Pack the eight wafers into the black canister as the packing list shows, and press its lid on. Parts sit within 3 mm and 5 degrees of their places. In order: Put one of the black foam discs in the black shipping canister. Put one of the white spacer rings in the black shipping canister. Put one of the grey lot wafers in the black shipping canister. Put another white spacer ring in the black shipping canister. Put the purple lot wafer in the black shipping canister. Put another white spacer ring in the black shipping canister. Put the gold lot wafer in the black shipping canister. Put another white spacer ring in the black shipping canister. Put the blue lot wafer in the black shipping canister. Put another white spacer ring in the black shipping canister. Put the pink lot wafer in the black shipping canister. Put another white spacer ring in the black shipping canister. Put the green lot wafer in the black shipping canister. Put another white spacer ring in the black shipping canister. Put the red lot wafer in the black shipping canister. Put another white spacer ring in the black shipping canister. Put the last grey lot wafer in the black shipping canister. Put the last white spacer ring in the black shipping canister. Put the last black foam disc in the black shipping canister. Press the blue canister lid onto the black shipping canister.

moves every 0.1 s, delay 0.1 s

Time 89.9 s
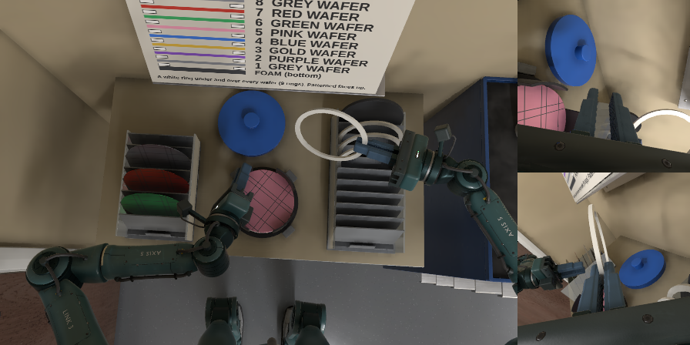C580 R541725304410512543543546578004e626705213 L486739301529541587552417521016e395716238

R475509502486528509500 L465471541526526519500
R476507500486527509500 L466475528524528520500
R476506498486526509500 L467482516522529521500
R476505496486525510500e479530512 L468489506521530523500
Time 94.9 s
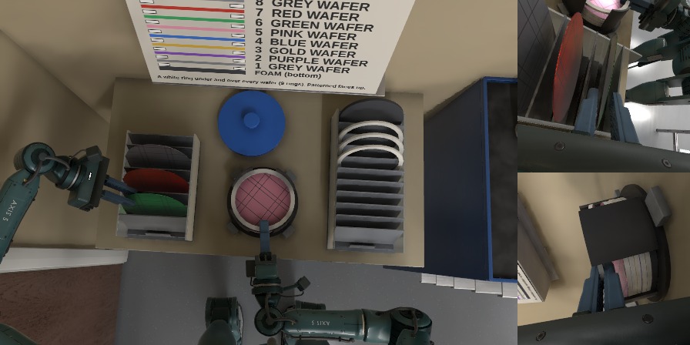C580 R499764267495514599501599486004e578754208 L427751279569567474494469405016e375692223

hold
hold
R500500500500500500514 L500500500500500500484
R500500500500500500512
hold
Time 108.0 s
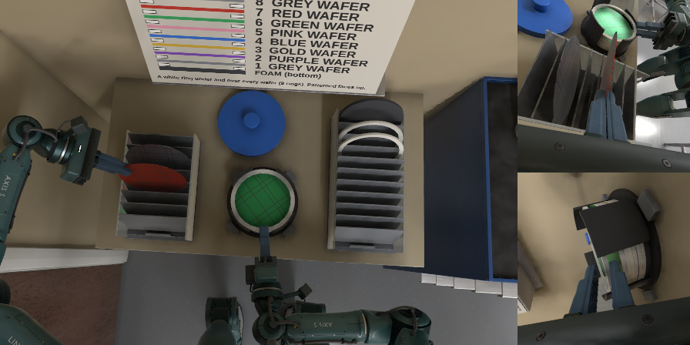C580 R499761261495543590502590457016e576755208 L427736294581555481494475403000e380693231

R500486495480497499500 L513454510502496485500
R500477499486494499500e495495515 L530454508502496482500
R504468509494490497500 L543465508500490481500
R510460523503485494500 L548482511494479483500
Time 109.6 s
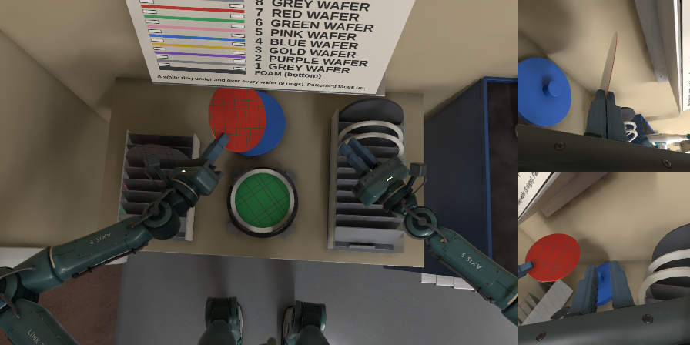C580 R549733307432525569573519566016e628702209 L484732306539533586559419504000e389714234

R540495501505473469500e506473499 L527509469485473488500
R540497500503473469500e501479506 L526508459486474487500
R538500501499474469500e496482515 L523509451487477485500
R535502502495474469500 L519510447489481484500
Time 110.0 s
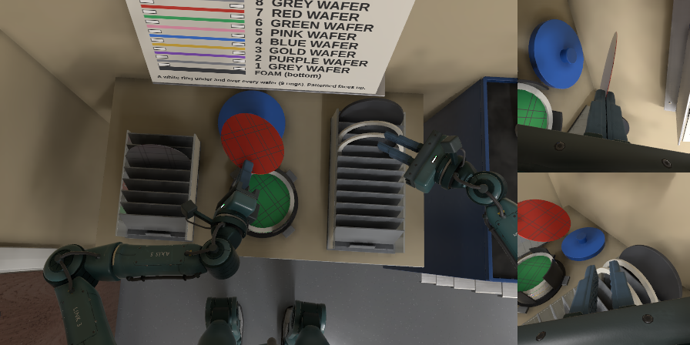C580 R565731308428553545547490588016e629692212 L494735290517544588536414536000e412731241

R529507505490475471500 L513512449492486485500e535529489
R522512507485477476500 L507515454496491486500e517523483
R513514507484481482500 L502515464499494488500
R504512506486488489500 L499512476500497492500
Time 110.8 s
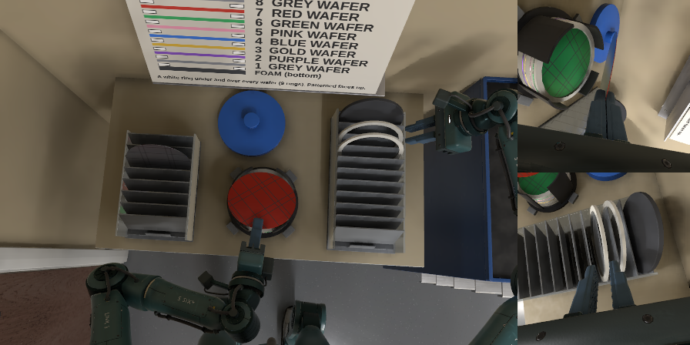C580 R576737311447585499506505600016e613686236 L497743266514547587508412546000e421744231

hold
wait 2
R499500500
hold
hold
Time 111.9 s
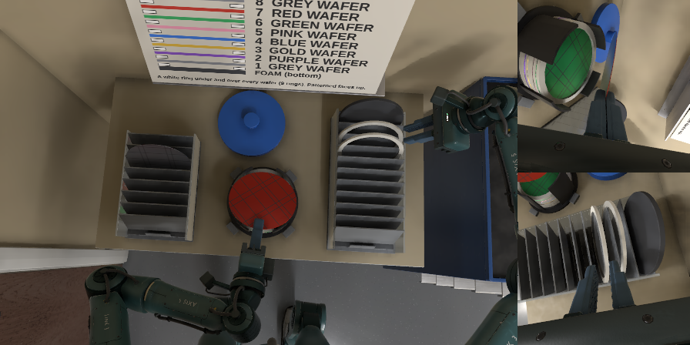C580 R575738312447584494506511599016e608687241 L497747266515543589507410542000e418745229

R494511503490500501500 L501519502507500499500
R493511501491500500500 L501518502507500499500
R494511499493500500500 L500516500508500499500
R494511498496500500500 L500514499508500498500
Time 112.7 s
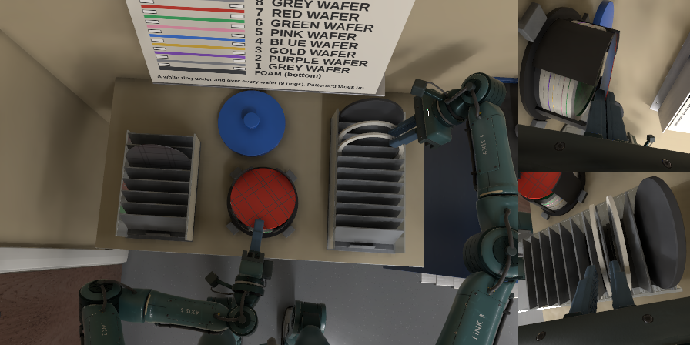C580 R569748311446581478506530595016e595693249 L498761267516520597503402519000e415747222

L500504499503500500500e501499502
hold
R500500500
hold
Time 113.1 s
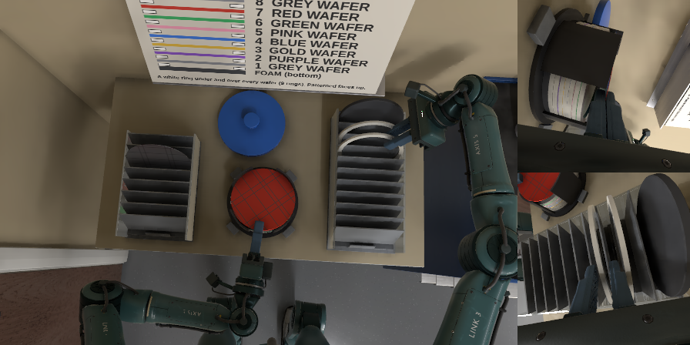C580 R568750311446581477506531595016e595693249 L498762267516516597503401515000e415747223

R500500500500500500484 L500499501500500499516
hold
hold
hold
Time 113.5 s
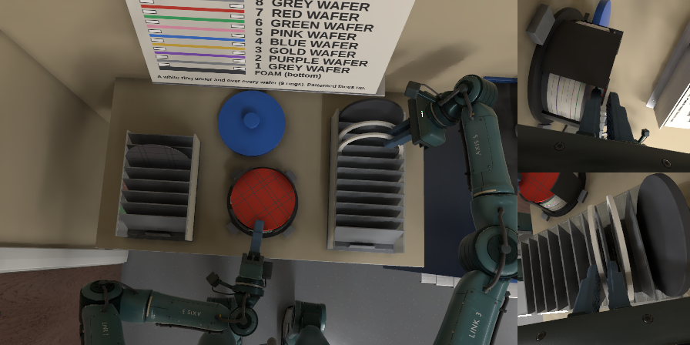C580 R568750311446581477506531595005e595693249 L498762267516516597502401516016e415747223

R500499500 L500500499499500501500
R502493499502501504500 L499500496494500502500
R504486499504502508500 L499500492488500502500
R505480498506503510500 L498500487485500502500
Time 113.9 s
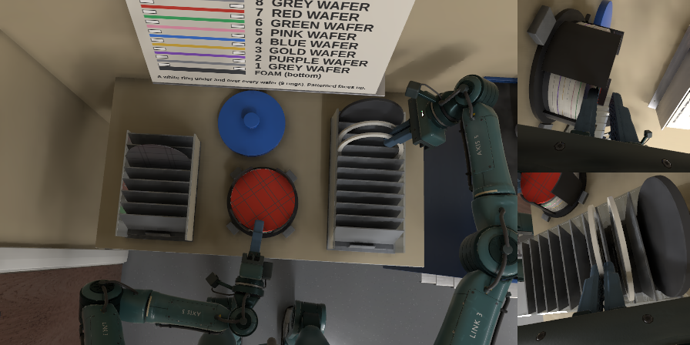C580 R569748310442579479506529595004e599693246 L497762266516522596504403522016e415747223

R504475499507503511500 L498499485484500502500
R505468499510503512500 L498496489481501503500
R503463498512502514500 L499490494480502504500
R496457497513502516500 L499481497484505503500e502492515
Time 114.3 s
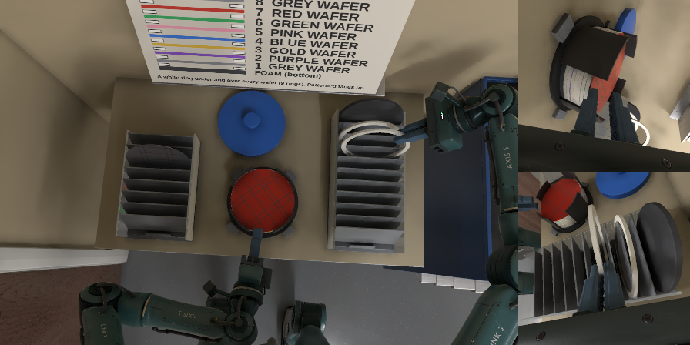C580 R571736310429570492506518598004e611691238 L496761261515548587508412547016e415747223

R485456497513503519500 L499473502490508502500
R468470498508508521500 L499471519497509504500
R456488499502514522500e516515478 L499473537503510507500
R456505499496520521500 L495481552508509511500
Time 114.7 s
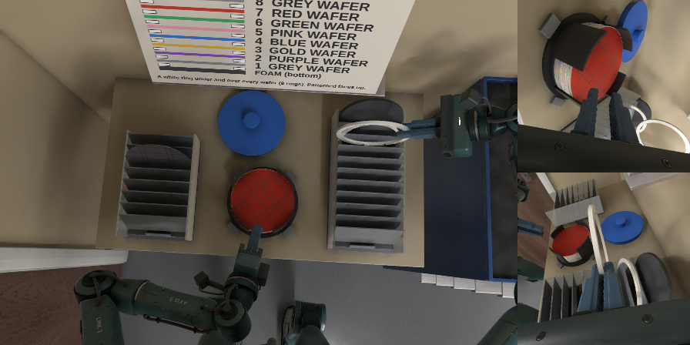C580 R561720309412547509512505599004e619695228 L496749266522558578519419555016e413739233

R462515500492524519500 L491488560511507513500
R468518501490526517500 L485488563514508514500
R471519502489527516500 L479484562516511515500
R473516501489528516500 L474481558519514516500
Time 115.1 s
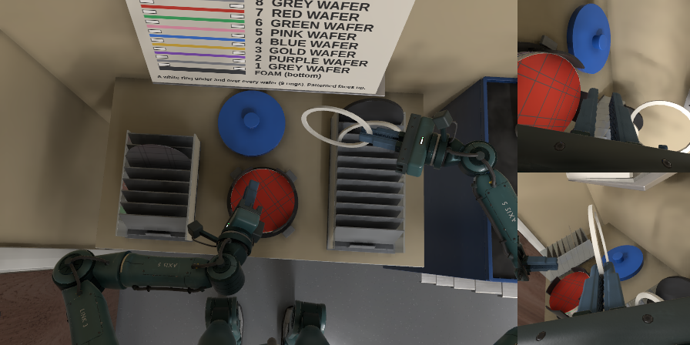C580 R543727309412523542547527584004e624703218 L490742296522546586546417533016e404726239

R474514500488528515500 L470478554521517518500
R475511499488527515500 L468475548522520519500
R474510496488527515500 L466474542524524520500
R474507493487527515500 L466477532523526522500
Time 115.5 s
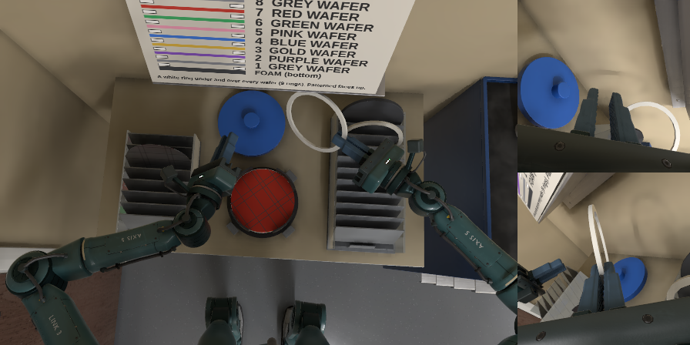C580 R532732308432515572567553552004e622710216 L477731317539525589571430489016e389711235

R475505490487526516500e481530508 L466482522522527523500
R476504485487525515500e474536509 L467489512519528523500
R475503481486525515500e467536513 L466496504516528524500
R474501475485524516500 L465501497514528524500
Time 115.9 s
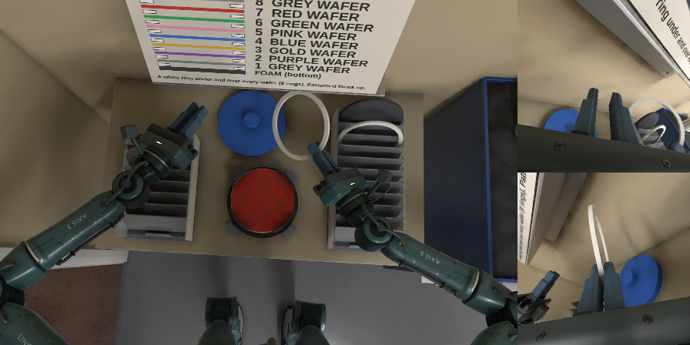C580 R522733303456518588565574517004e611724221 L463725324563519575576463446016e379699227

R474500469484524517500 L464506492512529525500
R474500463483522517500 L462510487509530526500
R475501459483521518500 L459513483507530526500
R476503456484520518500 L456515479504530526500
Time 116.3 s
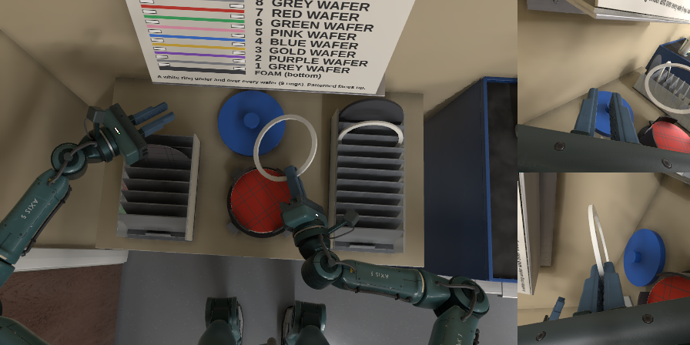C580 R510733287481534592543587477004e588741225 L446728320580536547550500414016e377692225

R477507456486518518500 L453518476501530526500
R481514462490515516500 L453522475495528522500
R485518471495512513500 L457524476489525518500
R490518482499508508500 L472520483487517511500
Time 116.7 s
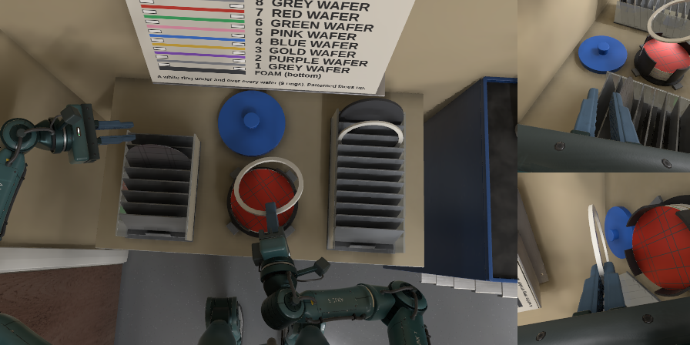C580 R501737269493547588511588453004e568752218 L425736310576564511507508401016e380690231

R495514490500505504500 L488514492488509506500
R498508495500502502500 L497508497493505503500
L501503499
hold
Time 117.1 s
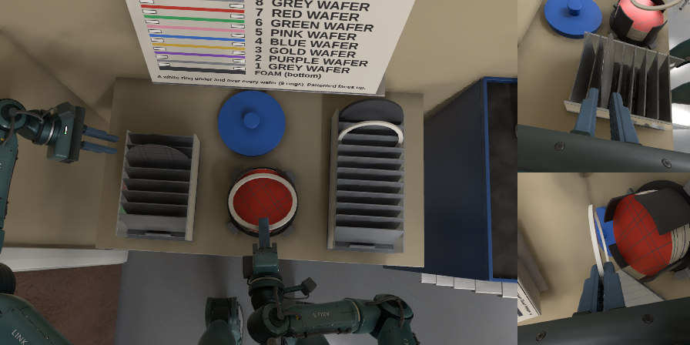C580 R499742266496547588502588453004e567754214 L419741306571570492494495400016e384690237

hold
hold
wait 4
R501507501503500500500 L501502501497500500500
R501514503505500500500e513499498 L503504501495500500500
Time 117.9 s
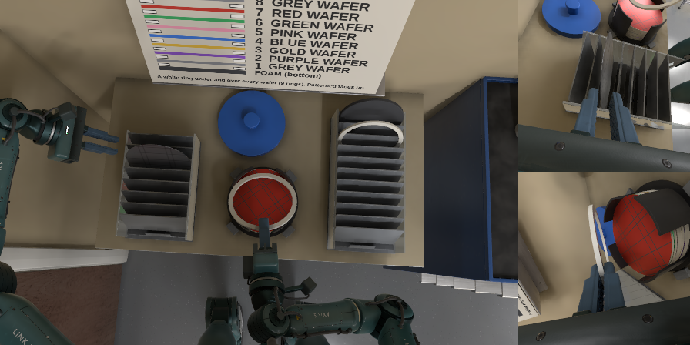C580 R499742266496547588502588453004e568754214 L419741306570571492494494400016e385690238

R501517504506500500500 L506506502492500501500
R500519504507500500500 L507507502490500501500
R500519503507499501500 L508508502490500501500
R501517502507499501500 L508509501491500500500
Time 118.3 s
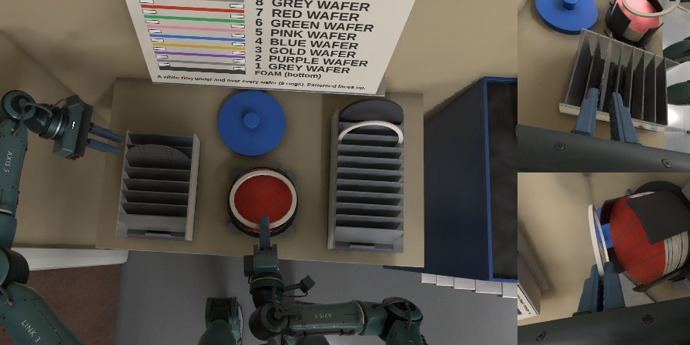C580 R499751267496536593502593464004e574754212 L422744307570569481494480402016e391692244

R501516501508500500500 L508509499493500500500
R500514500509500500500 L508509498495500501500
R500513498510500500500 L508508498497500501500
R500512498509500500500 L508508497498500500500
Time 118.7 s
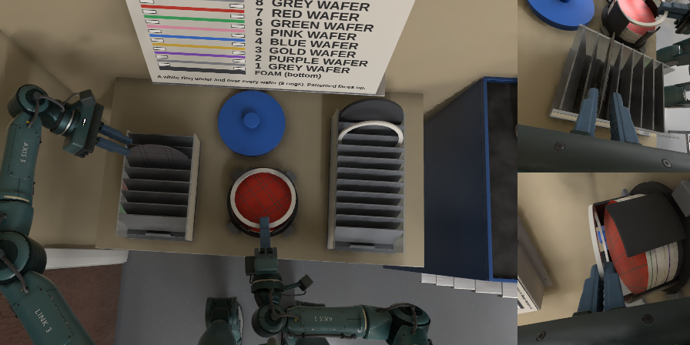C580 R499757267495525597501597475004e577754209 L426748307569568476494472404016e395694247

R500509499507500501500 L508508497498500500500
R500507499506500501500 L507507497498500500500
R500504500
L501501500
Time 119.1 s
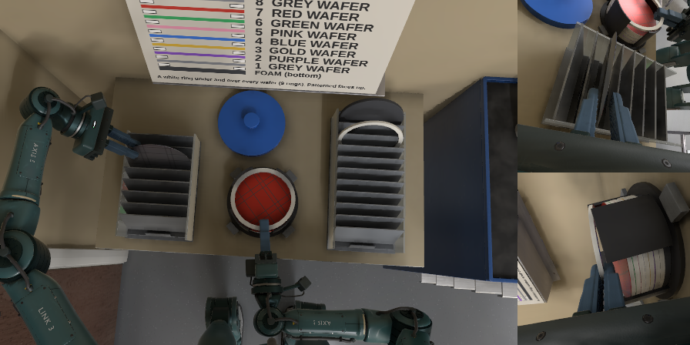C580 R499761267495514599500599486004e578754208 L429751305569567474494469405016e396696247

hold
R500500500
R500500500500500500515 L500500500500500500484
R500500500500500500512
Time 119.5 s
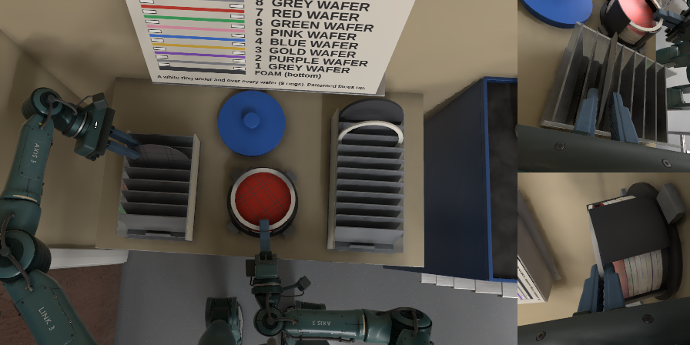C580 R499761267495515599500599485009e578754208 L429751305569567474494469405008e396696247

hold
hold
R500500499499500500500 L500499500
R500500496494500499500 L499491501501499497500
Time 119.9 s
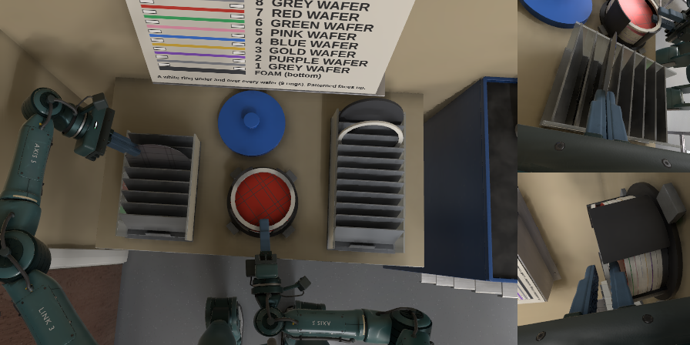C580 R499761267495515599500599485016e578754208 L429751305569567474494469405000e396696247

R500500492487500499500 L497482501503498493500
R501500488479501499500e495502499 L497474502503498492500
R501500486473501499500e489503501 L498467504502498491500
R500495488476499499500 L501460508502497491500
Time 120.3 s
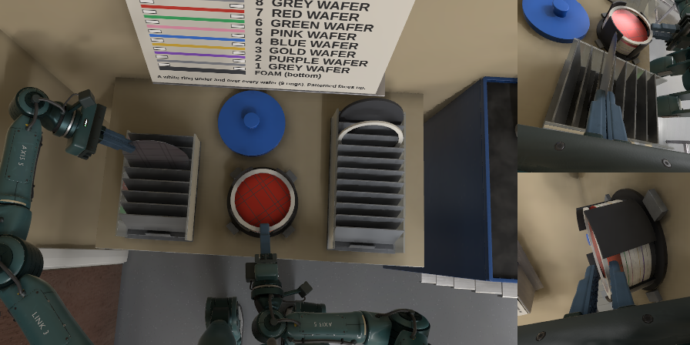C580 R499761262496543590502590457016e575755207 L428740306577560479494473404000e393694245

R500488490482497499500 L506454510502497489500
R500479496490495500500 L522452509503497486500
R502472504497492500500 L537458508502494483500e493496494
R506465517503488496500 L546481510497484484500e485504483
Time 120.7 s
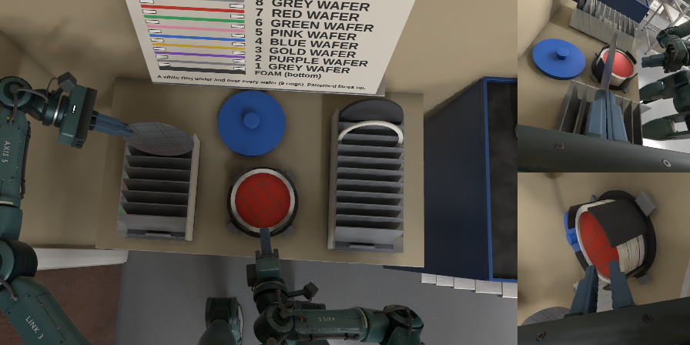C580 R500752260490558581507581442016e573754210 L437721311589544486495478403000e391691244

R512462530507485491500 L548505512491474485500
R520470544512484486500 L542520513488469487500
R527480554518485482500 L536524514486466489500
R533487556521485480500 L533524513485466490500
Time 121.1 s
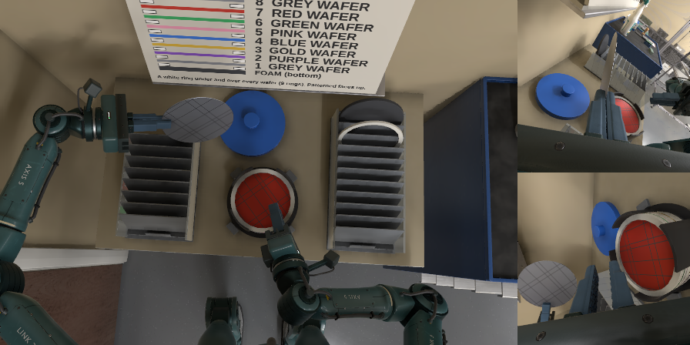C580 R508740279481546587536585462016e588743222 L456726316594527522531461413000e383697234

R535491554521484479500 L531521511486466490500
R537493550522481478500 L529518508486466490500
R540493546522478476500 L528516503485466490500
R540493538521476476500 L527513498485468491500
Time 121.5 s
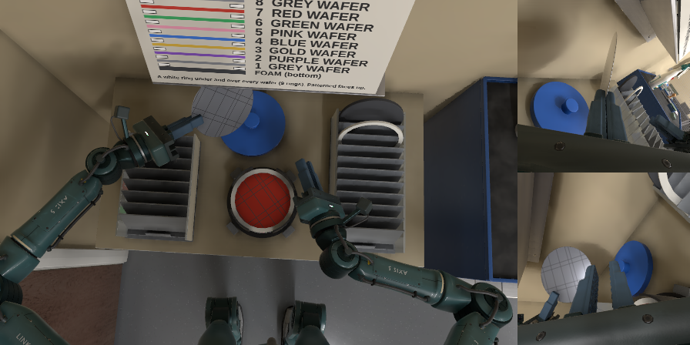C580 R524736301468525591568573504016e611725220 L469734320576522561559438448000e382702230

R540494531520475476500 L528511492485469491500e512519508
R542495523518474476500 L528508485485470490500e518524512
R544495517516472475500 L527506479485470490500e525527516
R545496510513472474500 L526503472485471490500
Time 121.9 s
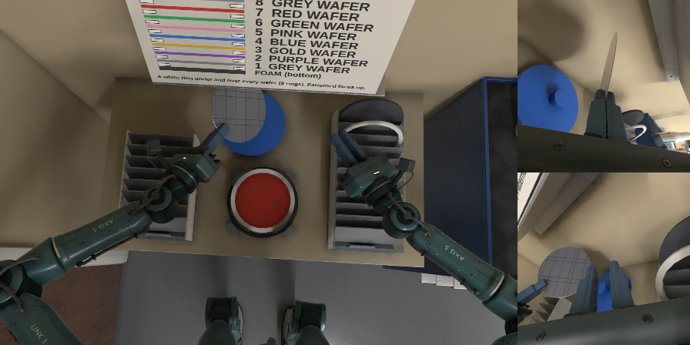C580 R542733312441518579578537550016e625708213 L482737314546530584563422493000e390712236

R546498506511472474500 L526503463484472488500
R546500502509472474500 L524502455486474487500
R546502498506472473500 L522502449487477486500
R545504496503472472500 L519502445489480485500
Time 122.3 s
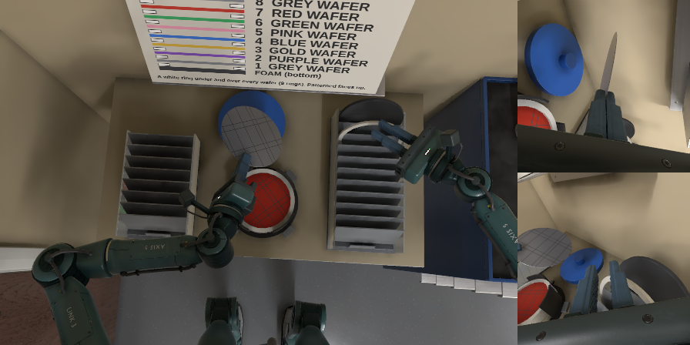C580 R563733314423536552556499583016e628697214 L493738294519544588541415533000e409727242

R542507497501472473500 L515504445491483485500
R535512499497474476500 L510508450494488486500e529528489
R527514501494477479500 L505511456497492487500e514522484
R513514503492483485500 L501510469500495489500e503516484
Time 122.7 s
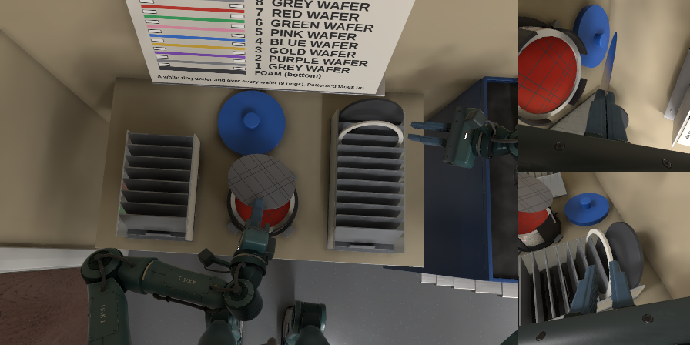C580 R581737314428567518513488598016e621692226 L497741270513549586512413547000e421739237

R503513504492489491500 L500508479501498492500
R499509503 L499505490
L500502497
R499501500
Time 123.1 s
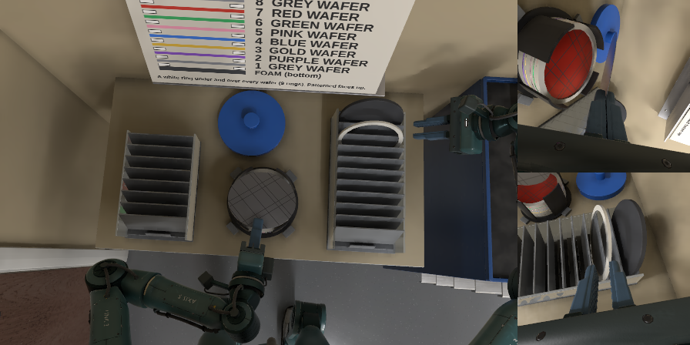C580 R581740315431572509506493600016e614691234 L497743266514547587508412547000e420742233

hold
hold
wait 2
R499500500
hold
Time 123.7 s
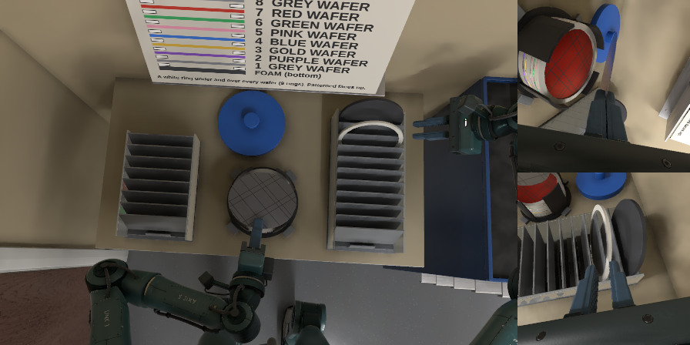C580 R581740315431572509506493600016e614691234 L497743266514547587508412547000e420742233

hold
hold
R496505502497499500504 L500505501503500499500
R493510505495499500500 L500511502505500499500
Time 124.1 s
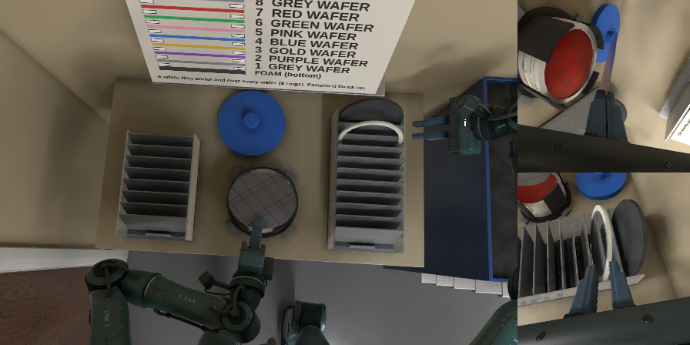C580 R580742315431572507506496600020e613692236 L497744266515545588507411544000e420742233

R490512506494500500500 L500516502505500499500
R489513505494500500500 L501517502506500499500
R490512503496500500500 L501516502507500499500
R490511502497500500500 L500516501507500499500
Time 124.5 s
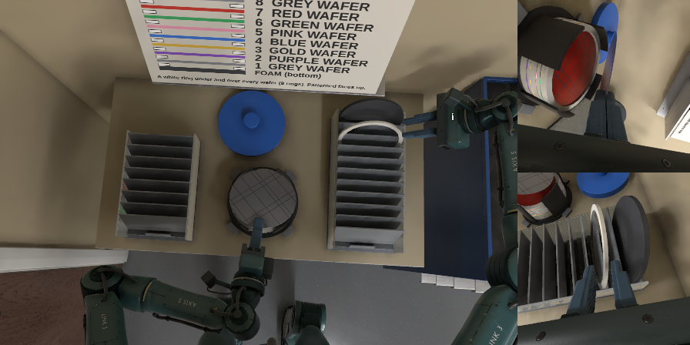C580 R576746317431572502506503600020e605694242 L497751267515537592506407537000e417743230

R491510501497500500500 L500515500507500499500
R491509500 L500513500507500499500
R492508499498500500500 L500511500507500498500
R493506497496500500500 L500510499508500498500
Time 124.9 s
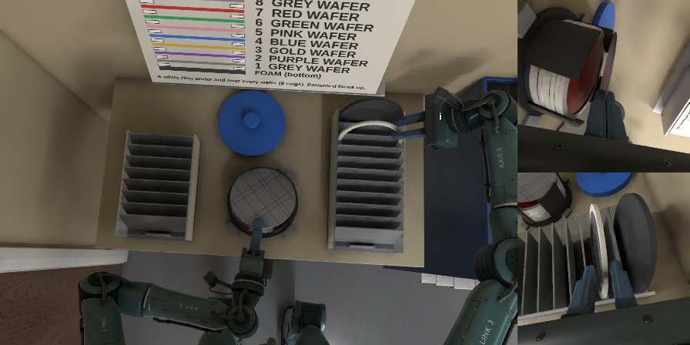C580 R572750317431572499506507600020e602696244 L497757267516526595504404526000e415744227

R495503494495500501500 L500509498507500499500
R497501492494500501500 L500506499505500500500
R500499492494500500500 L500503499
R500498493496500500500
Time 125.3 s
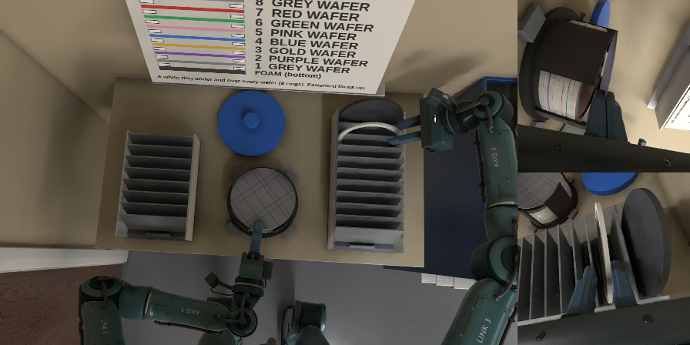C580 R570751314430571492506516599020e601697244 L497759267516519597503402519000e415745225

R500499496498500500500
hold
R499500500
hold
